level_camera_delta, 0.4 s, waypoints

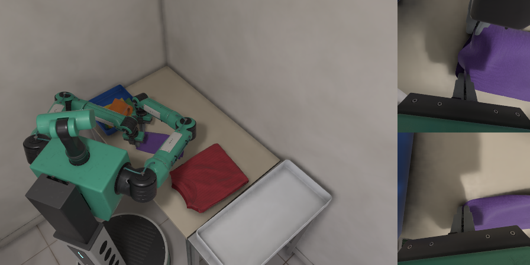R -334 1521 1198, -5 96 -27, 98 0 -20, 2. L -354 1526 1099, 5 99 10, 98 -3 -20, 2. Base. Camera 1543, 0 79 61, 100 0 0

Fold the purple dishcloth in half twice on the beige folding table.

R502497500500500500499 L503490499500500502503 B500500500
